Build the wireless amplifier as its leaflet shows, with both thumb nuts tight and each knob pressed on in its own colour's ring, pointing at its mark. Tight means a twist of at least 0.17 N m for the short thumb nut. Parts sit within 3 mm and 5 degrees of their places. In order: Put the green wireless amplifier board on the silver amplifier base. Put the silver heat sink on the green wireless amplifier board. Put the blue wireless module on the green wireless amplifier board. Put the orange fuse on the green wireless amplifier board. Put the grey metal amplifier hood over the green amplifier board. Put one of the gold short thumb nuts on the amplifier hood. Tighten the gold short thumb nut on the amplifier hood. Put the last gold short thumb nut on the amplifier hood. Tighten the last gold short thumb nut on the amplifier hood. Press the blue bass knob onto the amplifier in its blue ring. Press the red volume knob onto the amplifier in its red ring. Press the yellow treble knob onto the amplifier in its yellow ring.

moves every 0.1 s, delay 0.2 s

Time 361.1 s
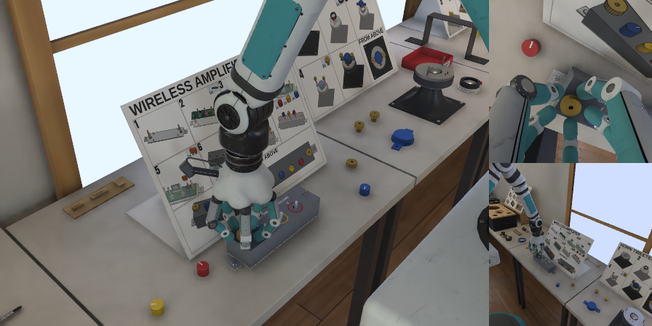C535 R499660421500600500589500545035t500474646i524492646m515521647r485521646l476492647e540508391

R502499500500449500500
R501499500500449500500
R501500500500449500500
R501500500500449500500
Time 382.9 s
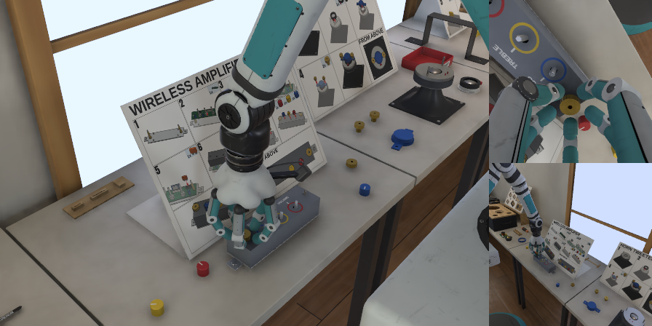C535 R499660422500600501428500431035t500475647i524492646m515521646r485520647l475492646e540508391

R501499500500449500500
R502499500500449500500
R502499500500450500500
R501499500500457500500
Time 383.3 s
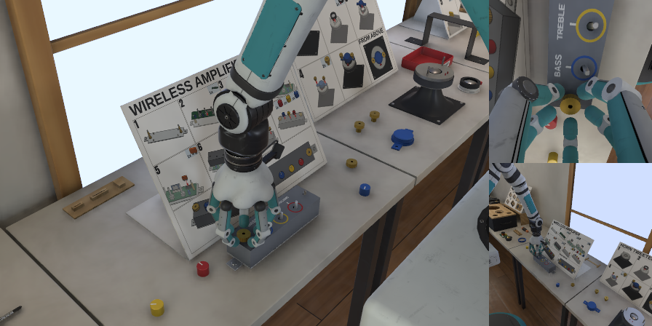C535 R499659421500600501508501400035t500475647i524492646m515521646r485520647l475492646e540508391

R501499500500468500500
R501500500500482500500
R501501500500493501500
R501502500
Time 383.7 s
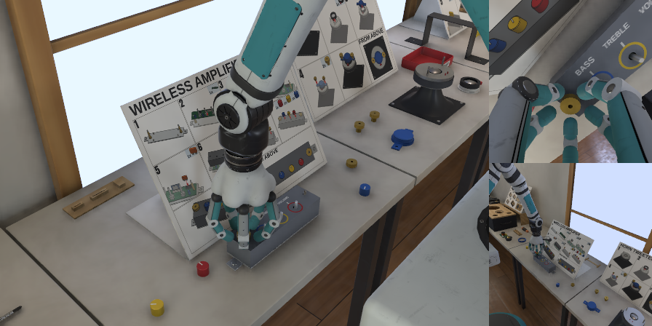C535 R499659421500600501559500419035t500475647i524492646m515521646r485520647l475492646e540508391

R502502500
hold
hold
Rt500503500i497500500m498498500r502498500l502501500
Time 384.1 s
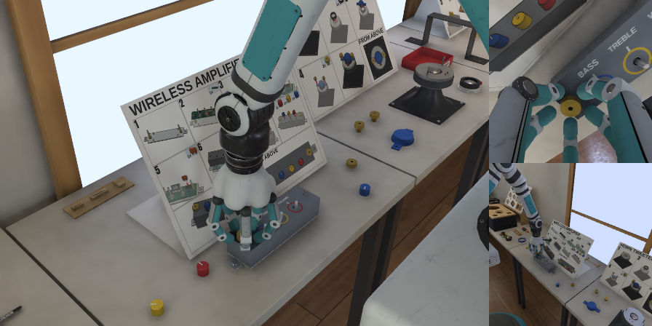C535 R499660421499600501564501423035t500475647i524492646m515521646r485520647l475492646e539509392

Rt500505500i495501500m497496500r503496500l504502500
Rt500505500r503496500l504502500
Rt500505500i495502500m497496500r503496500l505501500
Rt500505500i495502500m497496500r503496500l505501500
Rt500500499i495502500m497496500r503496500l505501500
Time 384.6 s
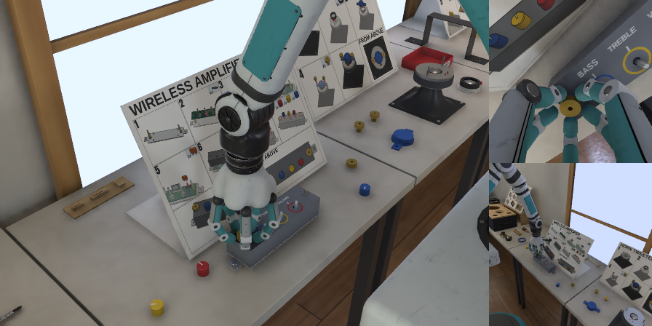C535 R499661421499600501564501423027t500479647i521493647m513518647r487518647l478493647e539509392

Ri499500500m497496500r502497500l505502500
Rt500504499i497501499m498498499r502497499l502501499
Rt500510497i490503495m495493495r506492495l508503495
Rt500514494i484506491m491488491r510487491l515505491
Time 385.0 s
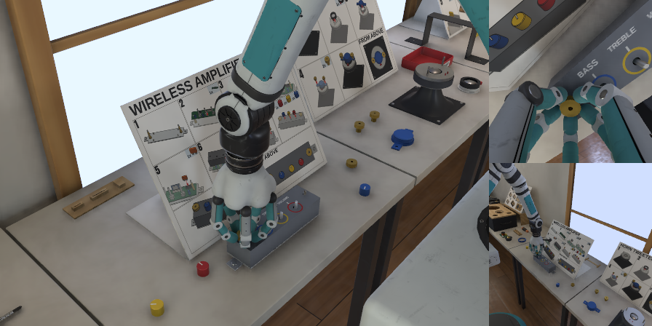C535 R499660421499600501564501423022t500480647i518494648m511515647r489515648l482494647e539509392

Rt500513493i483506490m490487490r510486490l515505491
hold
hold
R501499500500512500500r511487490l515504491
R501499500500525500500
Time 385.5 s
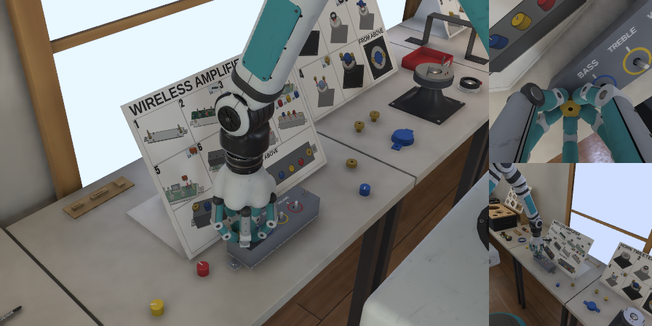C535 R499661421499600501564501423019t500482647i517495647m511514646r489514647l483495646e539509392

R501499500500537500500
R501499500500546500500
R501499500500550500500t500514493i482506489m488486490r511484489l517503490
R502499500500551501500
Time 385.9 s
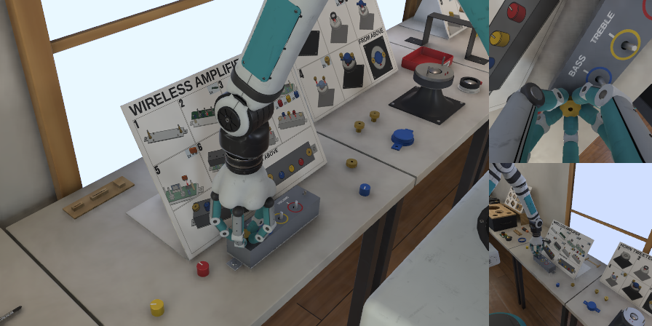C535 R499661422500600501541501409019t500482647i516494647m511514646r490514647l483495646e539509392

R502499500500551501500i482507489m488487490
R501499500499551500500
R501499500499551500500
R501499500500551500500
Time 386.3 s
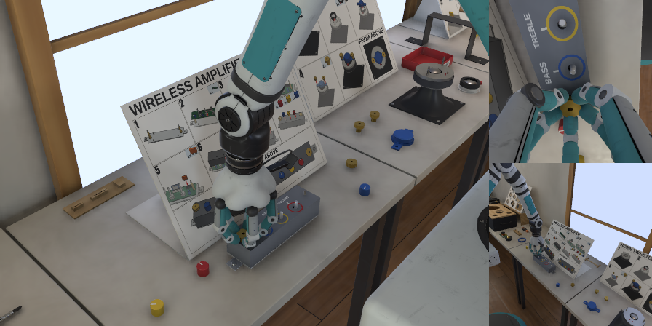C535 R499661422500600501467501406019t500483647i516494646m511514646r490514647l483495646e539509392

R501499500500551500500
R501499500500551501500
R501499500500551501500m488487490l518502490
R501499500500551500500
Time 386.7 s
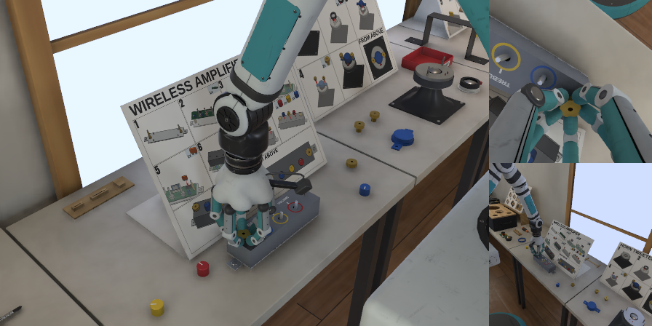C535 R499661422501600501410501457019t500483647i516495646m511514646r490514647l483495646e539509392

R501499500500551500500
R501499500500551501500
R501499500500551501500
R501499500500551500500
